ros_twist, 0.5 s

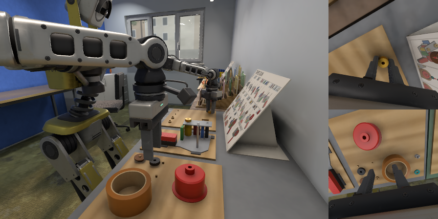R 410 -267 123, 0 0 -100, 1 -100 0, 44. L 516 370 24, 0 0 -100, 79 -62 0, 25. Base. Camera 542 -583 323, -29 91 -30, 95 30 -2

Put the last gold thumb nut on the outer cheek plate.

right_twist: {linear: {x: 0.000, y: 0.000, z: 0.000}, angular: {x: 0.00, y: 0.00, z: 0.00}}
right_gripper: {position: 0.044}
left_twist: {linear: {x: 0.002, y: -0.112, z: 0.069}, angular: {x: 0.00, y: -0.01, z: 1.35}}
left_gripper: {position: 0.000}
cmd_vel: {linear: {x: 0.000, y: 0.000}, angular: {z: 0.000}}
